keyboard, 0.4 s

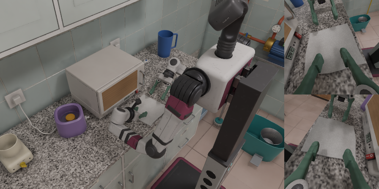R 112 956 1009, -48 58 -66, -81 0 59, 63. L 14 962 877, 48 58 65, 81 0 -59, 44. Camera 1008, 2 69 73, 100 -2 0

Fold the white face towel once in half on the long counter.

R> a18 f29 s16 x21 L> a2 f23 w6
